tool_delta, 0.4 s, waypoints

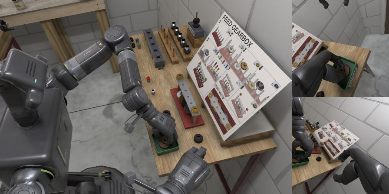R 75 616 272, 32 86 39, 55 -50 67, 51, tips 15 14 124, 23 79 126, 6 79 125, -10 40 66, -21 39 59. L -2 753 439, 0 100 0, -93 0 37, 15, tips 16 -30 125, 24 -59 125, 7 -62 125, -10 -43 56, -22 -42 51. Base. Camera 782, -8 74 66, 99 10 0

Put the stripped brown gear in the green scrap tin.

R500500500500500500500t500501500i500501499m500499500r500500500l500500499 L500500500500500500519t500508499i500488500m500490500r500503505l500502505 B500500500
